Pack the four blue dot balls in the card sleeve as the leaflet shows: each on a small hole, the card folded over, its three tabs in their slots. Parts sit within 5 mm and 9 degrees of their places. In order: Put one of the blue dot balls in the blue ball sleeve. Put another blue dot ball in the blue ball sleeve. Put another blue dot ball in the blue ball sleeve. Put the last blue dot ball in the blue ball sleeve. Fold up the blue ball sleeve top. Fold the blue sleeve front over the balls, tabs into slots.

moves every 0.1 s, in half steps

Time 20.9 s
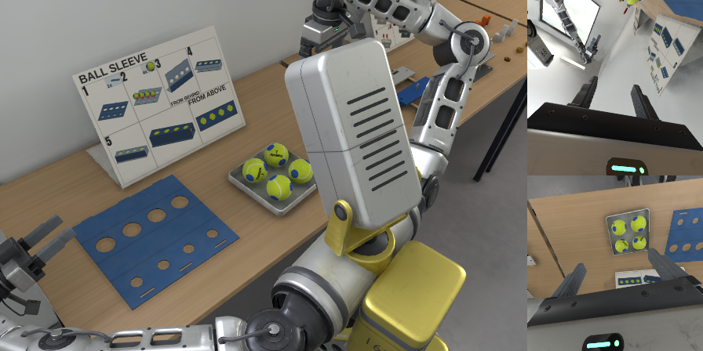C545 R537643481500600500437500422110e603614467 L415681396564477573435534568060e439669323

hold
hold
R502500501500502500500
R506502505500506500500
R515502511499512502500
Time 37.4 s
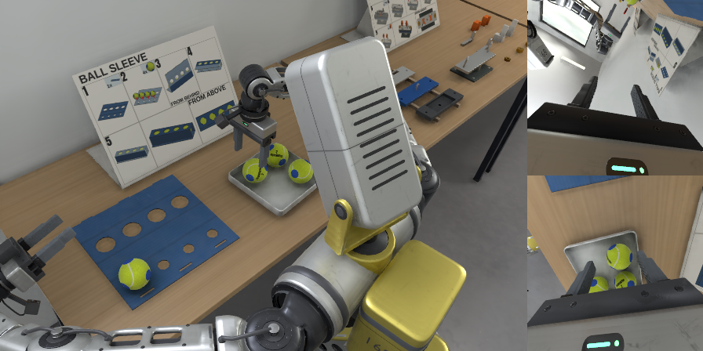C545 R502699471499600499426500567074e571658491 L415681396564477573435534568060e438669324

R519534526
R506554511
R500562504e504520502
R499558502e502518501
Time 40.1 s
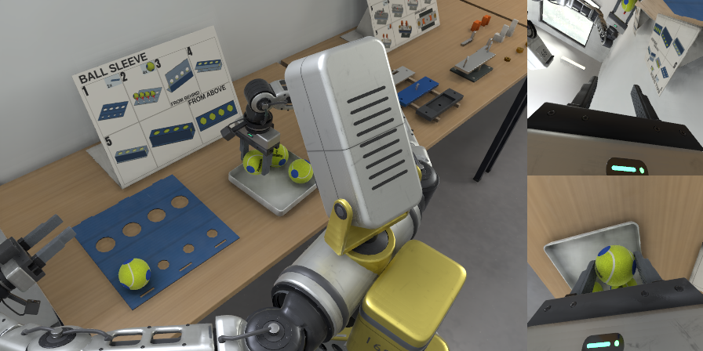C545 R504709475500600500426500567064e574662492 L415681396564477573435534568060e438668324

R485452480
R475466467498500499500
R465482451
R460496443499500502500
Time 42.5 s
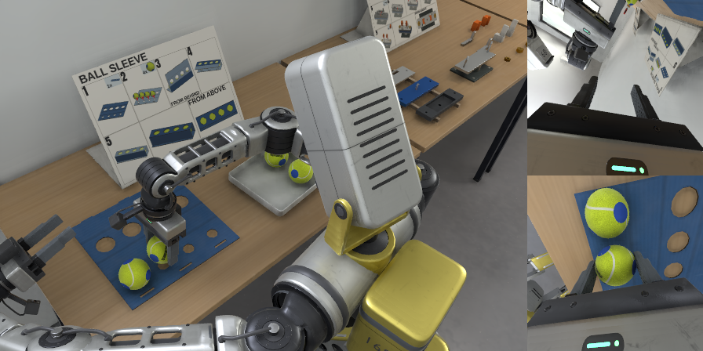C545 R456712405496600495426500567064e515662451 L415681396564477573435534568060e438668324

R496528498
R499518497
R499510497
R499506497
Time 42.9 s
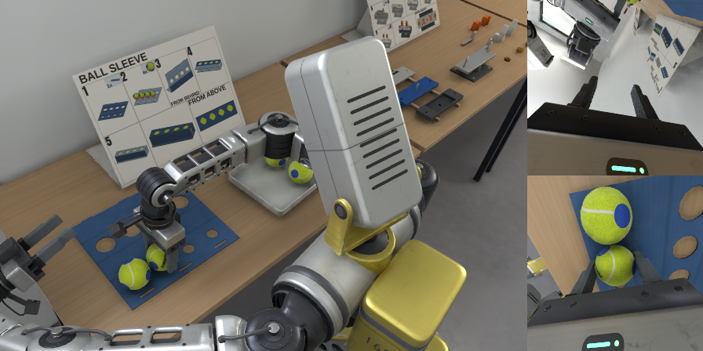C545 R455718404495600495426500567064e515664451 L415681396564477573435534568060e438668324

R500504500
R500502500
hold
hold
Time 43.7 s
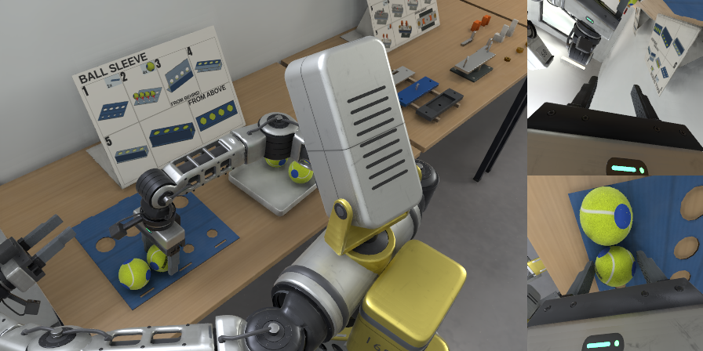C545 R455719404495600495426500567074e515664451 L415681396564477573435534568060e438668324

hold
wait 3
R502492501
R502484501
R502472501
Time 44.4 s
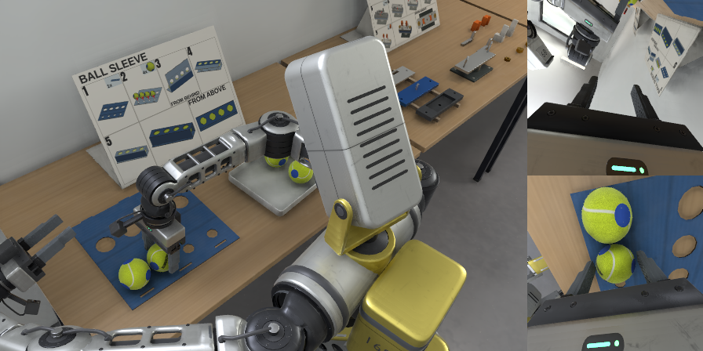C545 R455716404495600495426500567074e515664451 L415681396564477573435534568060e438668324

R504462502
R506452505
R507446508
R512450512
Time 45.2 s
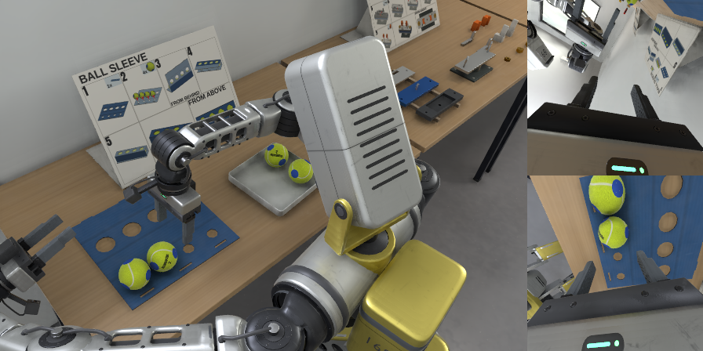C545 R464700412495600495426500567074e521655459 L415681396564477573435534568060e438668324

R546498545
R550500544501500498500
R552500545
R552500545501500498500
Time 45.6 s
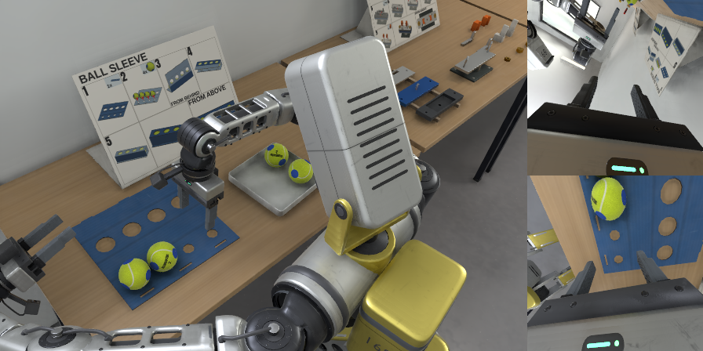C545 R475700422495600496426499567074e530655470 L415681396564477573435534568060e438668324

R550498544
R549496546501500498500
R551498547
R550500549502500496500
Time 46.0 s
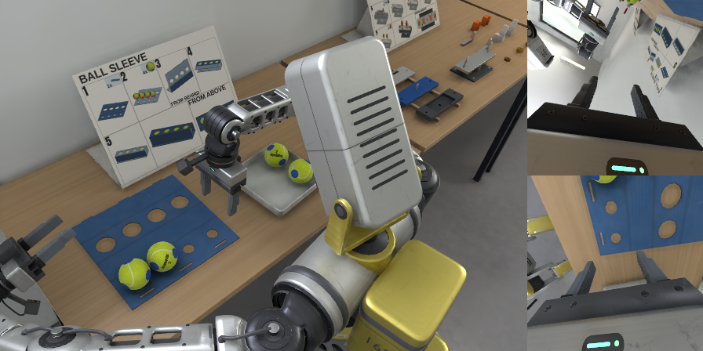C545 R486699432496600496426500567074e541656480 L415681396564477573435534568060e438668324

R550500549
R550498549
R552496550503500499500
R550498549
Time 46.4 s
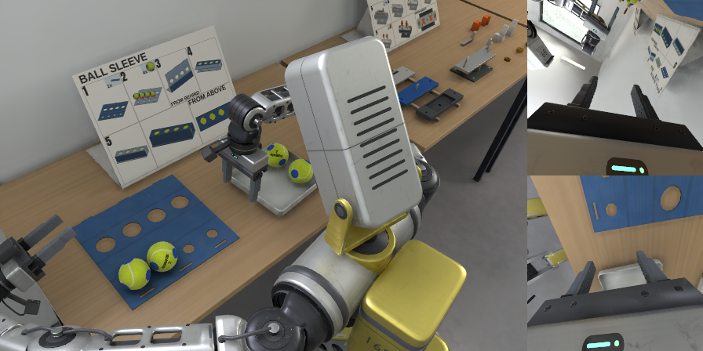C545 R497699443497600498426499567074e554657487 L415681396564477573435534568060e438668324

R549500546501500498500
R550500544
R552498545501500498500e566496514
R552498545
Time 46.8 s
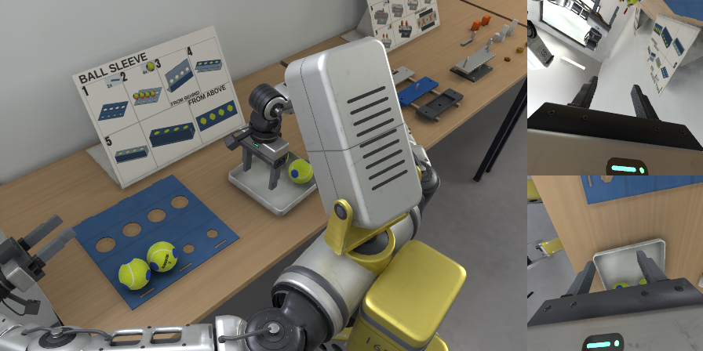C545 R509698453498600498426500567074e568658491 L415681396564477573435534568060e438669324

R552498545501500498500
R552500545
R550500544501500498500
R549500546
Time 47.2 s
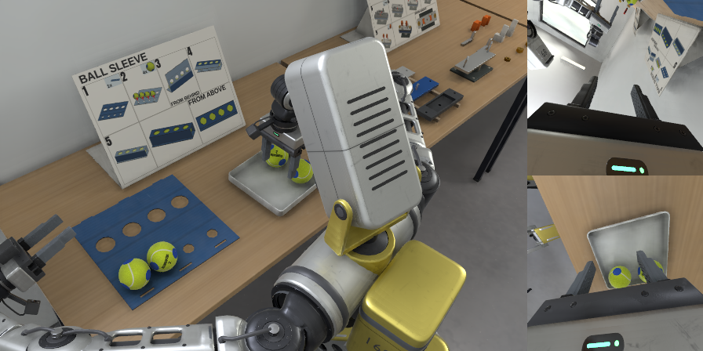C545 R520698463499600498426500567074e584659492 L415681396564477573435534568060e438669324

R549500548503500499500
R549500548
R548498545501500498500
R545504542
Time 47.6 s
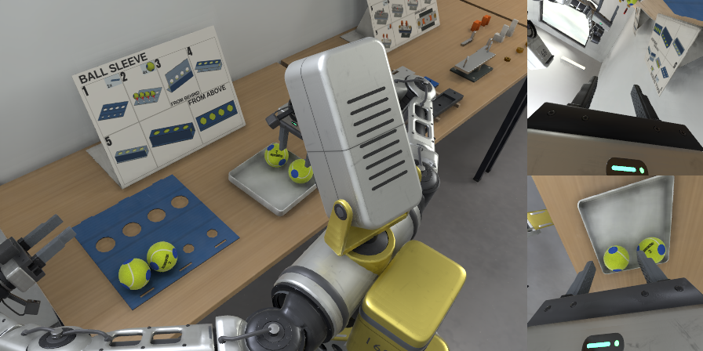C545 R531698473499600499426500567074e598661491 L415681396564477573435534568060e438669324

R537514534501500498500
R523534521
R509552509
R502560501
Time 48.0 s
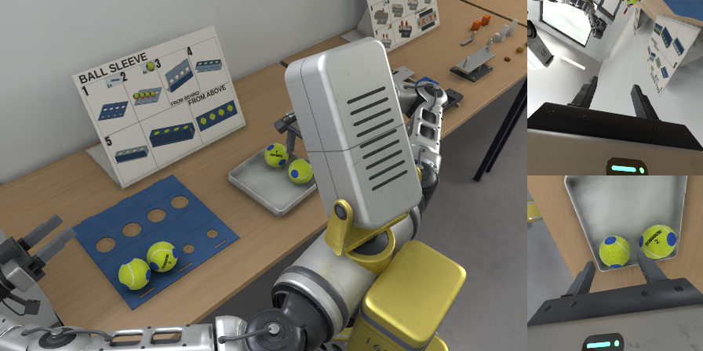C545 R535707477500600499426500567074e605664489 L415681396564477573435534568060e438669324

R500556500
R500548500
R500536500
R501524498
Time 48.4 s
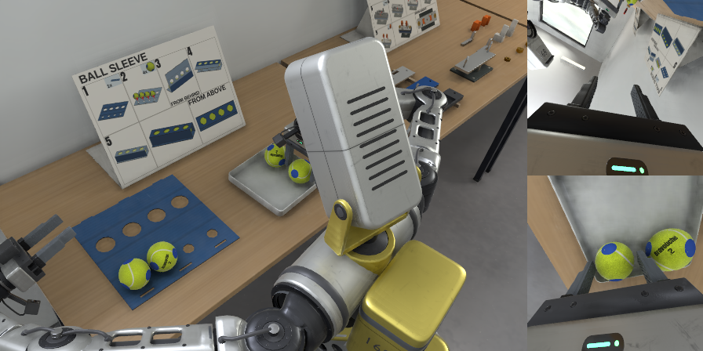C545 R535716477500600500426500567074e606666488 L415681396564477573435534568060e438669324

R501514498
R500506500
hold
hold
R500500500500500500485
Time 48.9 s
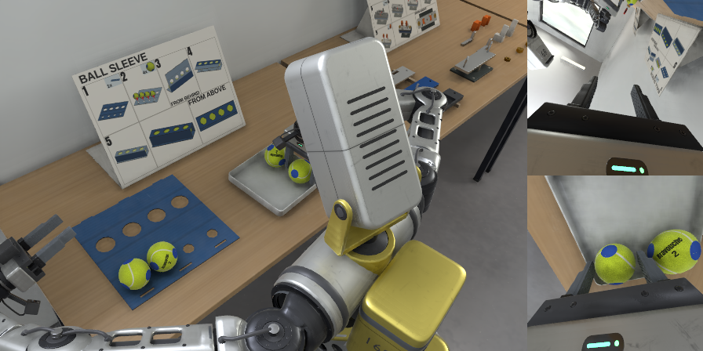C545 R535718477500600500426500567074e607667488 L415681396564477573435534568060e438669324

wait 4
R500500500500500500491
hold
hold
R500492500
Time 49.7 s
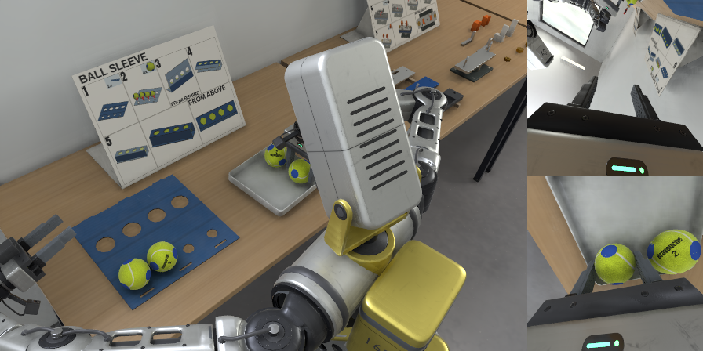C545 R535718477500600500426500567064e607667488 L415681396564477573435534568060e438669324

R500484500
R500470500e497486503
R500456500
R497446497
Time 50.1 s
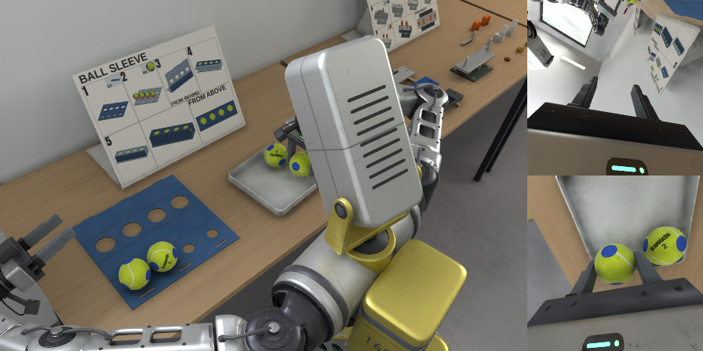C545 R535710477500600500426500567064e606665488 L415681396564477573435534568060e438668324

R492442490
R479452479501500498500
R466468469
R453484459
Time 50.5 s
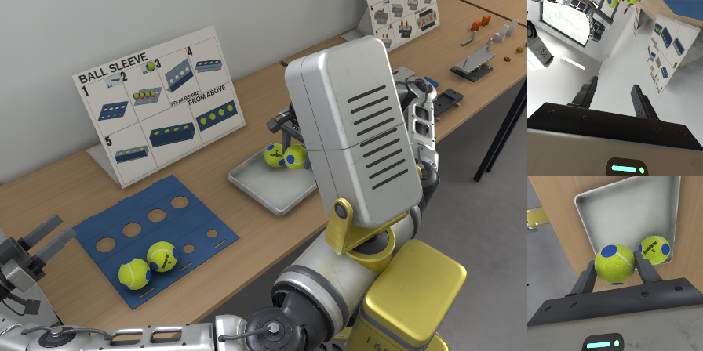C545 R529701472500600500426500567064e599662491 L415681396564477573435534568060e438668324

R445496451e427490511
R441500447e424484508
R439500446e420488503
R439502444
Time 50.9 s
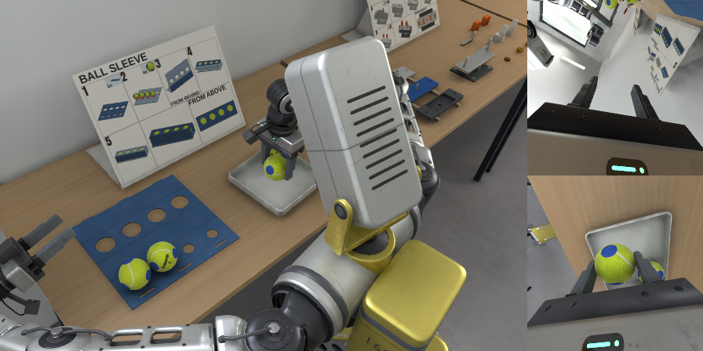C545 R516701460501600500426500567064e581659492 L415681396564477573435534568060e438668324

R440506443
R440506443
R439504446
R439502446
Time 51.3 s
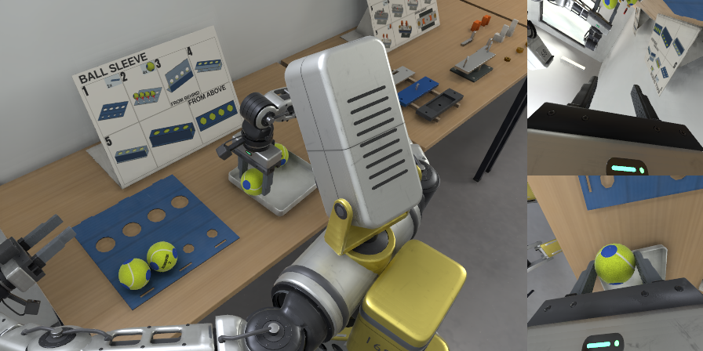C545 R504702449501600500426500567064e563659490 L415681396564477573435534568060e438668324

R439502446
R439504446
R439504446
R441502447
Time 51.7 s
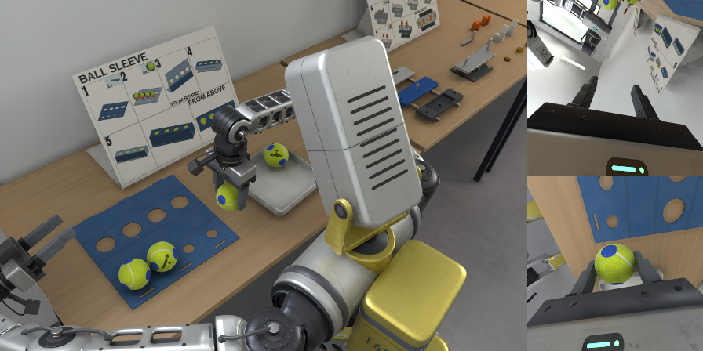C545 R489703436501600500426501567064e546658483 L415681396564477573435534568060e438668324

R441502447e439490460
R441502445
R441504445
R445510451
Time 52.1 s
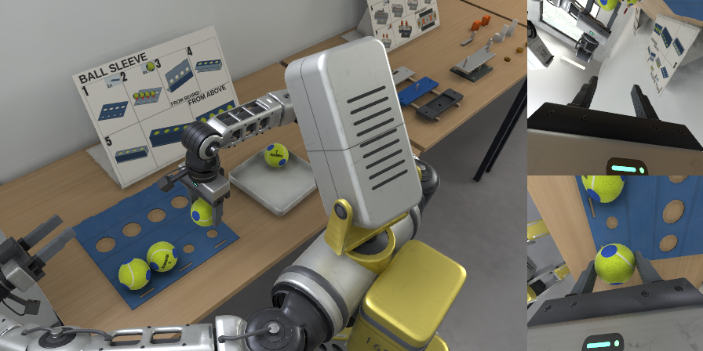C545 R476703424501600500426501567064e532657472 L415681396564477573435534568060e438668324

R453520459
R466536469
R479548479
R486548487
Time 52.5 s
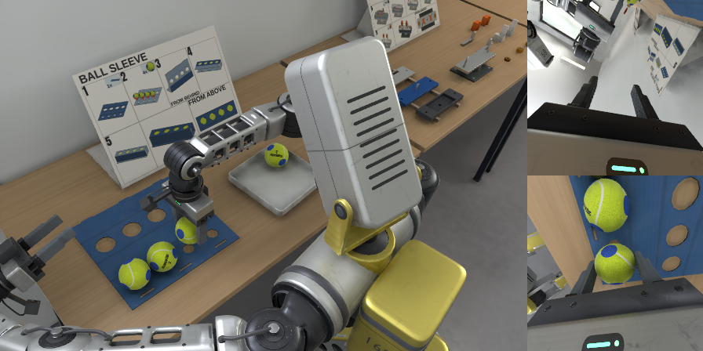C545 R469712418501600500426500567064e524660465 L415681396564477573435534568060e438668324

R491542491
R496528494
R500516496
R499510497
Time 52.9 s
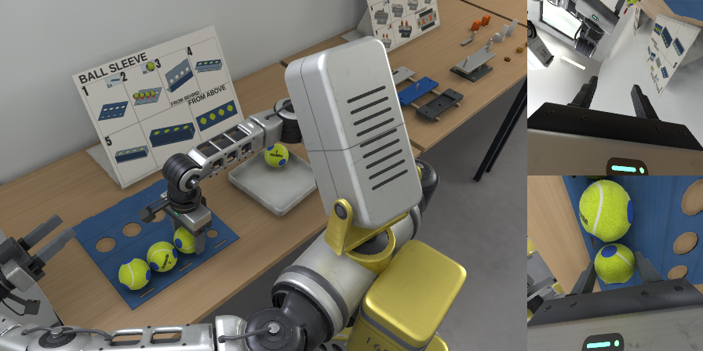C545 R469718417500600500426500567064e523664464 L415681396564477573435534568060e438668324

R498508499
R498504499
hold
R500500500
hold
R500500500500500500514
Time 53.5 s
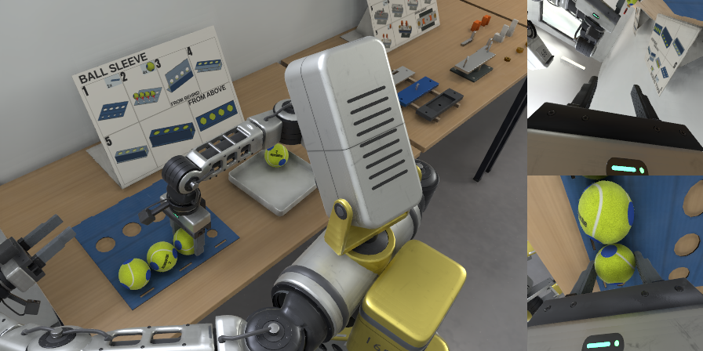C545 R468718416500600500426500567064e523664464 L415681396564477573435534568060e438668324

R500500500500500500504
hold
hold
R500500500500500500506
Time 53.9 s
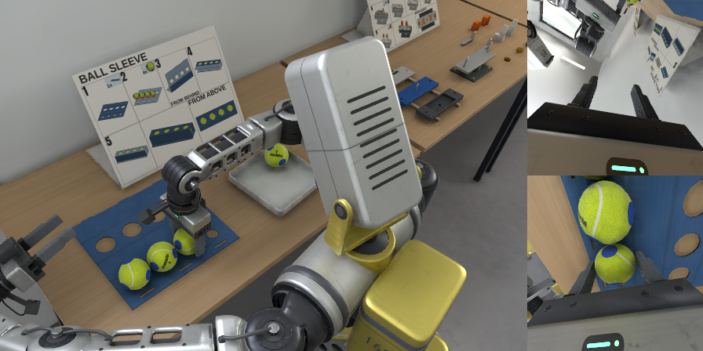C545 R468719416500600500426500567068e523664464 L415681396564477573435534568060e438668324

hold
hold
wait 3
R502492501
R502484501
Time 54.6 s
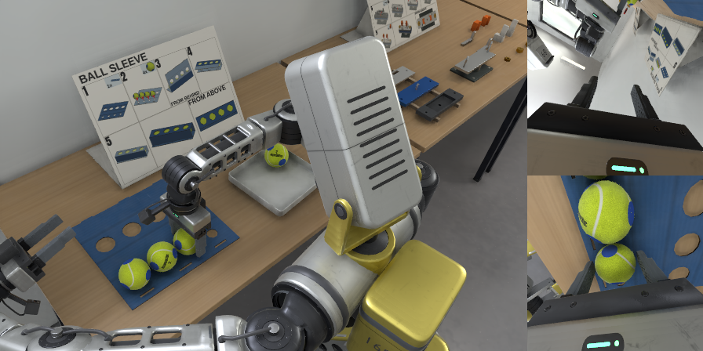C545 R468718416500600500426500567074e523664464 L415681396564477573435534568060e438668324

R501472503
R503462503
R505452504
R506446507
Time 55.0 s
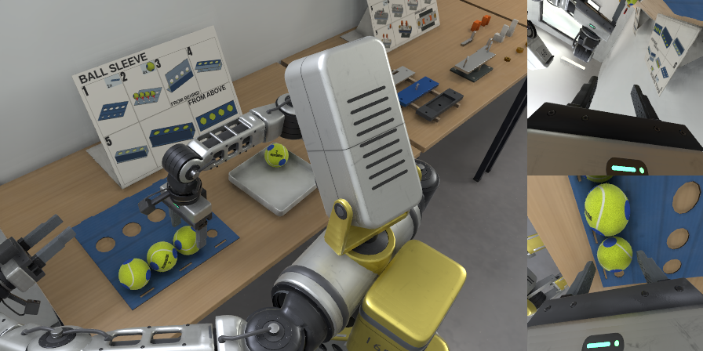C545 R469710417500600500426500567074e524660464 L415681396564477573435534568060e438668324

R511448514
R515458524
R525472537
R533482550
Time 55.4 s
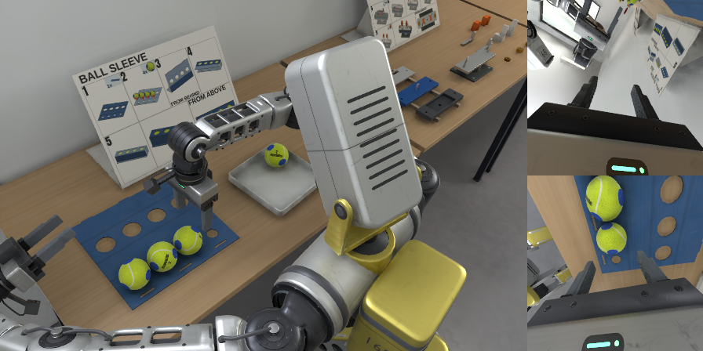C545 R473701422500600500426500567074e528655468 L415681396564477573435534568060e438668324

R539490555
R540496557
R540500557
R542502558
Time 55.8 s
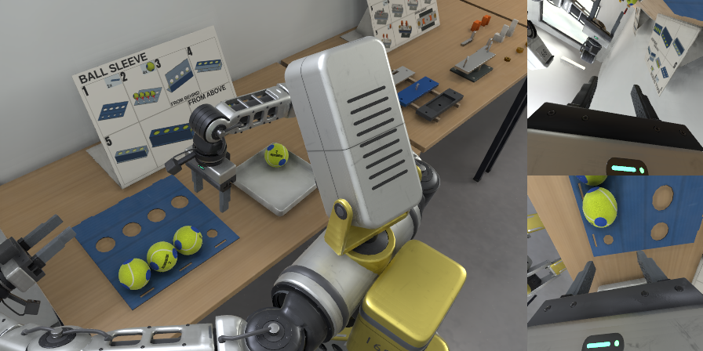C545 R481699435500600500426500567074e538656478 L415681396564477573435534568060e438668324

R541500560
R540498562
R541498560
R542498558
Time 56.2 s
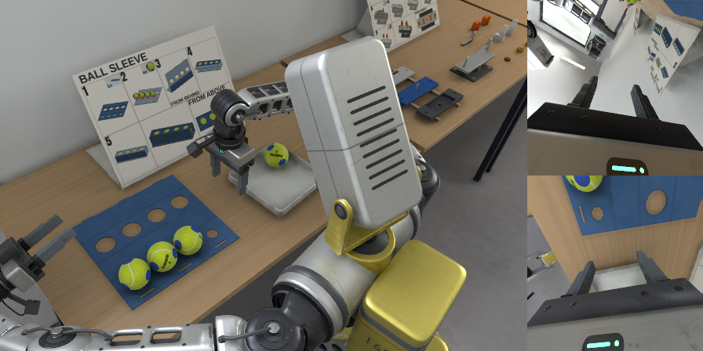C545 R490699448500600500426500567074e551657485 L415681396564477573435534568060e438668324

R539496559
R537498558
R537500558
R539500559
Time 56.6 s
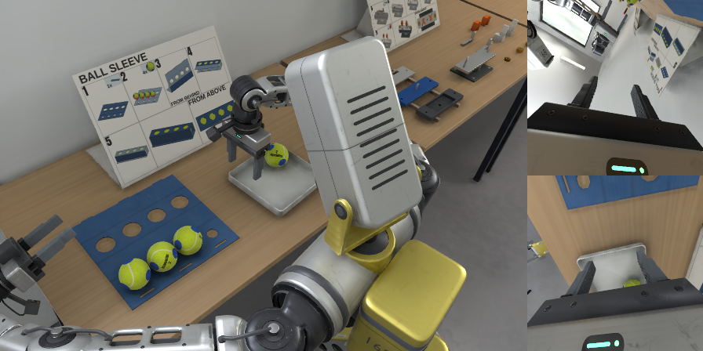C545 R499699461500600500426500567074e564658490 L415681396564477573435534568060e438668324

R539500559
R537498558
R537498558
R539498559
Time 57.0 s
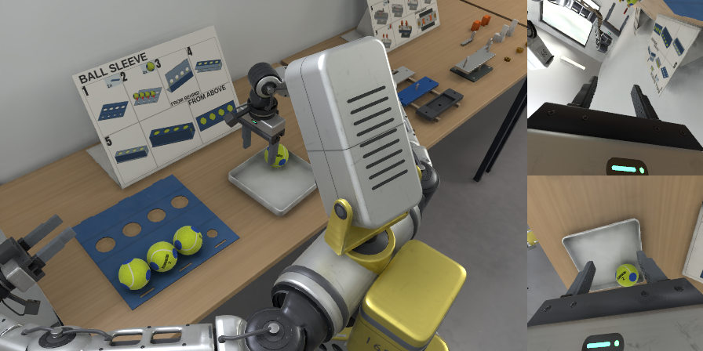C545 R507698474500600500426500567074e576660492 L415681396564477573435534568060e438668324

R539498559
R537500558e544498500
R535504555e542500499
R531510549e540504498
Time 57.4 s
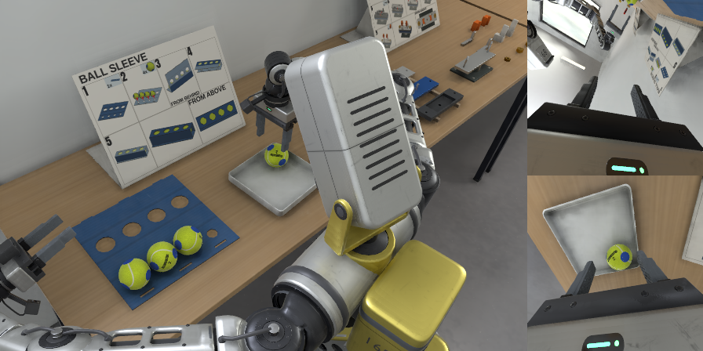C545 R515698485500600500426500567074e586660492 L415681396564477573435534568060e438668324

R521532531
R509552515
R503562503
R502560501
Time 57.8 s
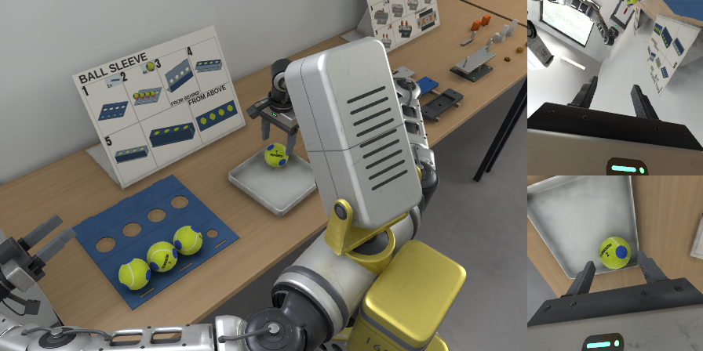C545 R519708491500600500426500567074e590664492 L415681396564477573435534568060e438669324

R500550500
R500538500
R500524500
R500514500
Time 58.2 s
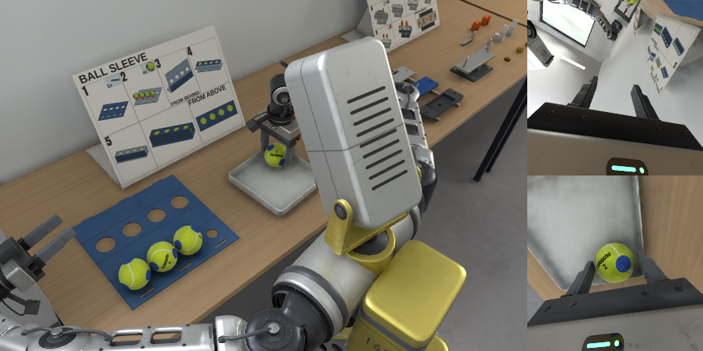C545 R519717491500600500426500567074e591667492 L415681396564477573435534568060e438669324

R500506500
R500502500
hold
R500500500500500500485
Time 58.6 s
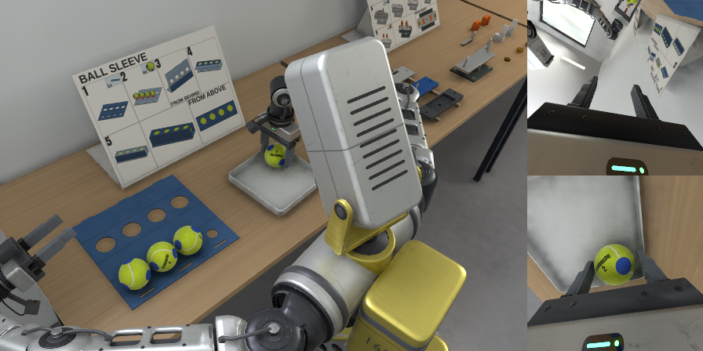C545 R519718491500600500426500567074e591667492 L415681396564477573435534568060e438669324

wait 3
R500500500500500500491
hold
hold
R500492500
R500482500
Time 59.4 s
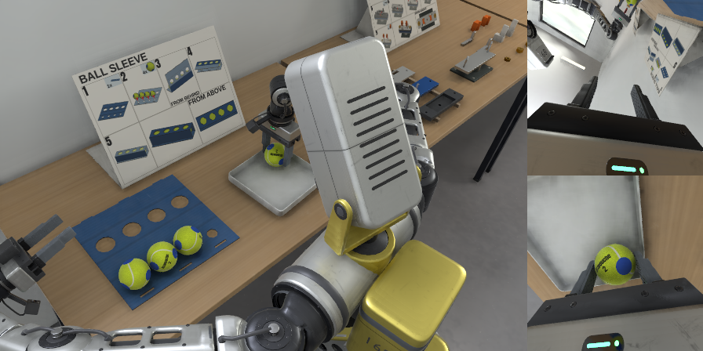C545 R519717491500600500426500567064e591667492 L415681396564477573435534568060e438669324

R501468498
R501456498
R500444496
R494442489
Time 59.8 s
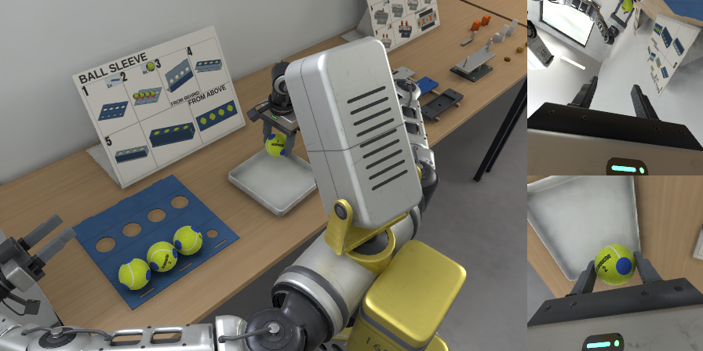C545 R519707491500600500426500567064e590664492 L415681396564477573435534568060e438669324

R485454474
R475470458
R464484442e460488502
R460496432e452488500
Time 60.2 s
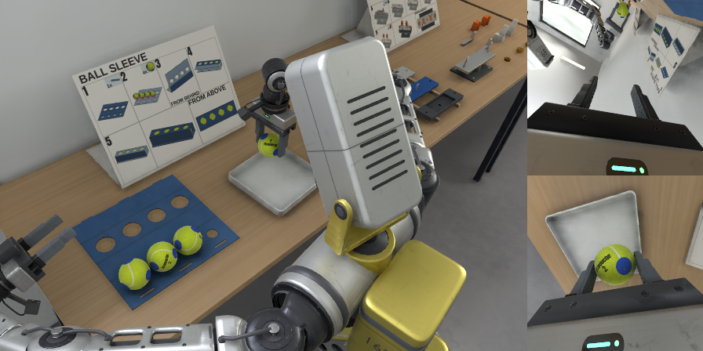C545 R513701480500600500426500567064e584661492 L415681396564477573435534568060e438669324

R458502428
R458502428
R458502428
R458502428
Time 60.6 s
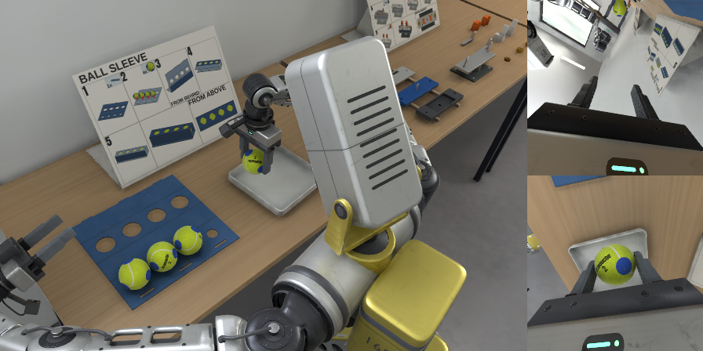C545 R503701464500600500426500567064e571660492 L415681396564477573435534568060e438668324

R458504428
R458506428
R458506428
R458504428e434488472
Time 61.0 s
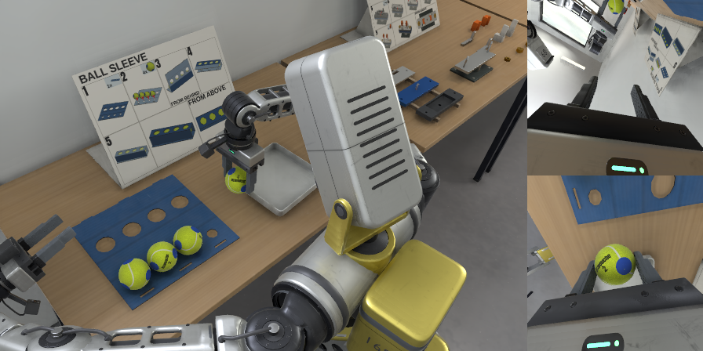C545 R494703449501600500426500567064e556660488 L415681396564477573435534568060e438668324

R457504430e438492472
R458504433e438496468
R462514439
R465524445
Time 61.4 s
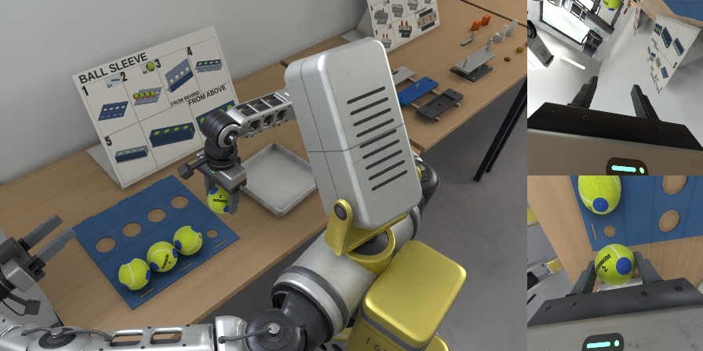C545 R485705434501600500426500567064e542658480 L415681396564477573435534568060e438669324

R474536460
R480548476
R489550486
R493542490
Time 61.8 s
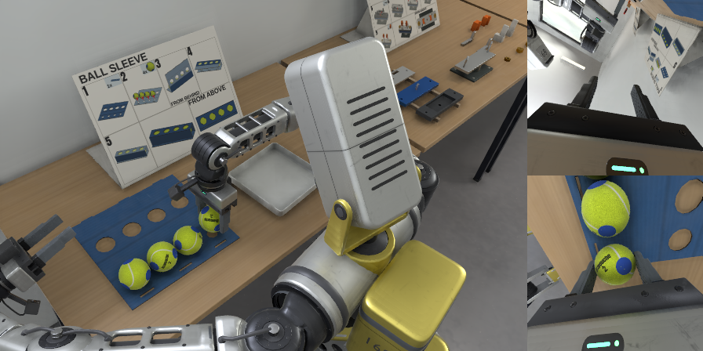C545 R481715429501600500426500567064e536663476 L415681396564477573435534568060e438669324

R498528495
R499516497
R498512499
R498510499
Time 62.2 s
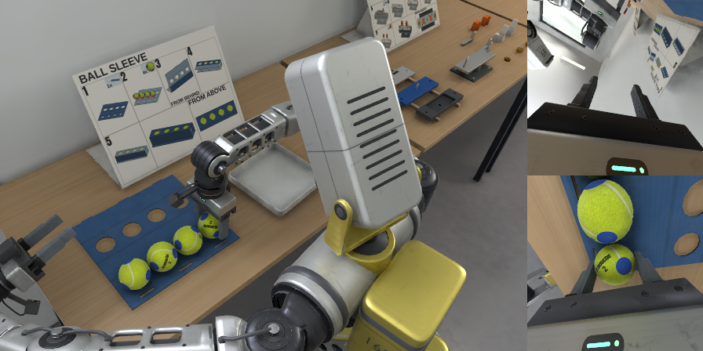C545 R481719429500600500426500567064e535665476 L415681396564477573435534568060e438669324

hold
hold
R498502499500500500514
R498502499500500500504
R500502500
